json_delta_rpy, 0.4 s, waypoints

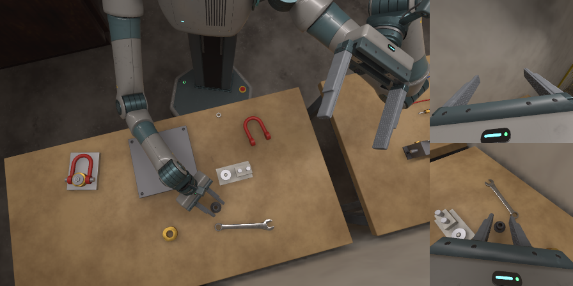R 708 122 939, 33 58 -74, 86 -50 0, 46. L 533 344 1518, 97 -23 -7, -18 -90 40, 128. Camera 694 118 1976, -22 -3 -98, -13 99 0

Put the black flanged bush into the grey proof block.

{"right": {"position": {"x": 0.9, "y": 0.4, "z": -19.4}, "rotation": {"roll": 0.0, "pitch": -0.2, "yaw": -0.3}}, "left": {"position": {"x": -0.4, "y": -0.9, "z": 0.3}, "rotation": {"roll": 0.0, "pitch": -0.1, "yaw": 0.0}}}
